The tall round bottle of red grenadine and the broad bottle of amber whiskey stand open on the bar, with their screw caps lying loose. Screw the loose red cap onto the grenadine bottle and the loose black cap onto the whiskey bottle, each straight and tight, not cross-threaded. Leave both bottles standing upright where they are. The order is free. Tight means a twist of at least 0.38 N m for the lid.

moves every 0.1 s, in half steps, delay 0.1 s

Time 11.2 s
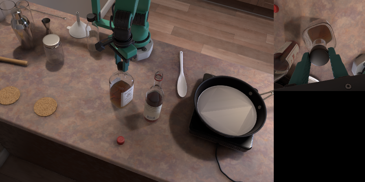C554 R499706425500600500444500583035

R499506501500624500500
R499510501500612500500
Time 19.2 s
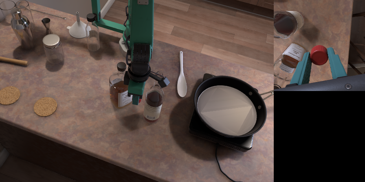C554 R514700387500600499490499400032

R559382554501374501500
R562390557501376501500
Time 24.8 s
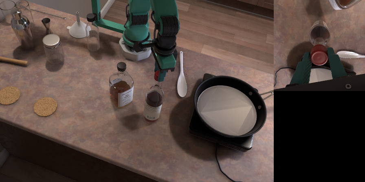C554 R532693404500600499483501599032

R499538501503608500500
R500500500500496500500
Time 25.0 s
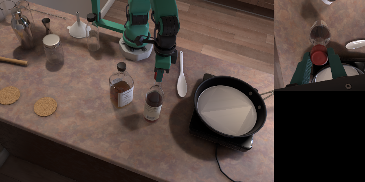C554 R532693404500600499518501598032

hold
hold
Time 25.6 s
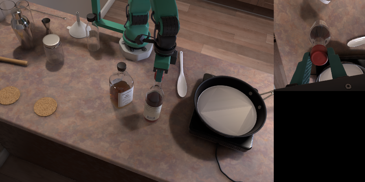C554 R532693404500600499516501599032

R500500500503500500500
hold
R500500500503500500524
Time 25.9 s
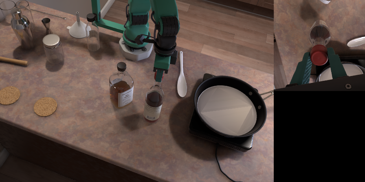C554 R532693404500600499516501599032

hold
hold
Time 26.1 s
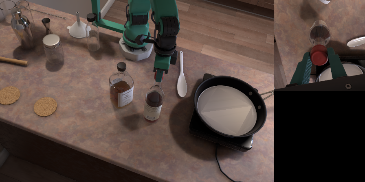C554 R532693404500600499516501599032

hold
hold
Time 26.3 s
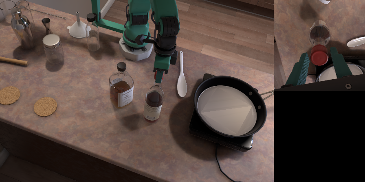C554 R532693404500600500516500599053

hold
R500498500
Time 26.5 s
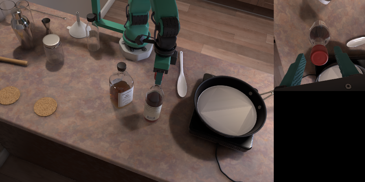C554 R532693404500600500516500599056

R500488500
R500474500500500500508
R500448500
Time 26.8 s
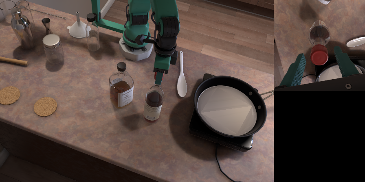C554 R532692404500600500516500599056

R500424500500500500515
R500404500
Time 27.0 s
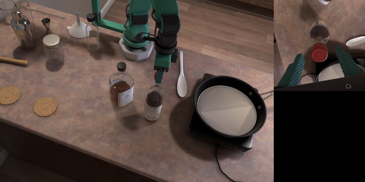C554 R532689404500600500516500599063

R499394501500500500505
R499398501
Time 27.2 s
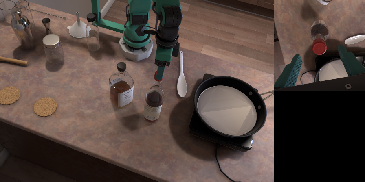C554 R532681404500600500516500599071

R500412500
R500436500
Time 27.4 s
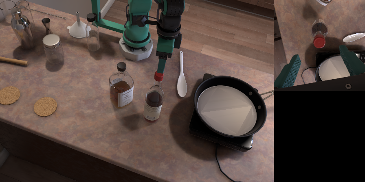C554 R532672404500600500516500599076

R500460500
R500480500
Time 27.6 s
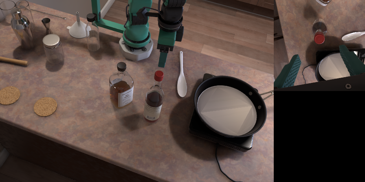C554 R532665404500600500516500599076

R500492500
hold
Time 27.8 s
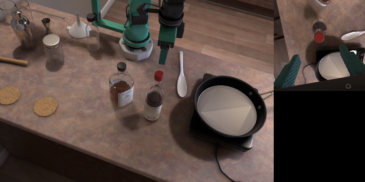C554 R532663404500600500516500599076

hold
hold
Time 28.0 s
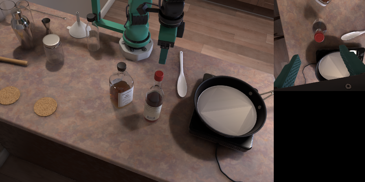C554 R532663404500600500516500599076

hold
hold
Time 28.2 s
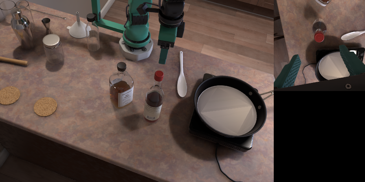C554 R532663404500600500516500599076

hold
hold
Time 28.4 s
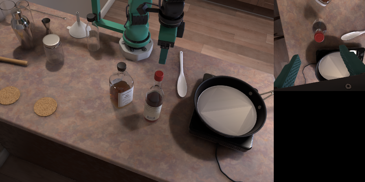C554 R532663404500600500516500599076

hold
hold
